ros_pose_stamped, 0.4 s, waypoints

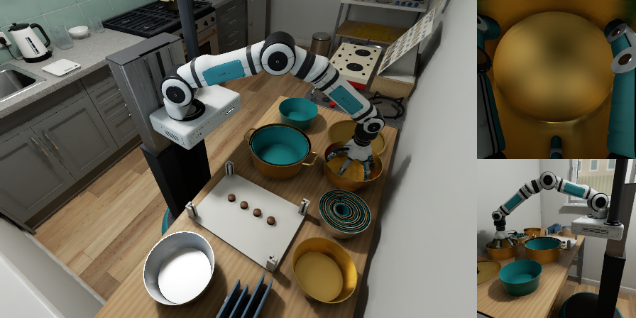R 653 327 44, -1 1 -100, 16 99 1, 158, tips 0 -96 138, 87 -30 145, 54 72 145, -54 73 146, -88 -30 145. Base. Camera 706 -472 835, -43 52 -74, 79 61 -3
pose: {position: {x: 0.6530, y: 0.3268, z: 0.0437}, orientation: {x: -0.079, y: -0.997, z: -0.003, w: 0.003}}
gripper: {position: 0.1581}
thumb: {thumb_x: 0.0000, thumb_y: -0.0963, thumb_z: 0.1377}
index: {index_x: 0.0872, index_y: -0.0304, index_z: 0.1454}
middle: {middle_x: 0.0543, middle_y: 0.0721, middle_z: 0.1452}
ring: {ring_x: -0.0535, ring_y: 0.0728, ring_z: 0.1457}
little: {little_x: -0.0884, little_y: -0.0297, little_z: 0.1448}
base: {forward: 0.0000, left: 0.0000, turn_left: 0.000}

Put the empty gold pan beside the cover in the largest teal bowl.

pose: {position: {x: 0.6527, y: 0.3261, z: 0.0426}, orientation: {x: -0.079, y: -0.997, z: -0.002, w: 0.004}}
thumb: {thumb_x: 0.0000, thumb_y: -0.1118, thumb_z: 0.1303}
index: {index_x: 0.1208, index_y: -0.0388, index_z: 0.1201}
middle: {middle_x: 0.0742, middle_y: 0.1034, middle_z: 0.1204}
ring: {ring_x: -0.0748, ring_y: 0.1034, ring_z: 0.1201}
little: {little_x: -0.1200, little_y: -0.0383, little_z: 0.1209}
base: {forward: -0.0001, left: 0.0000, turn_left: 0.000}
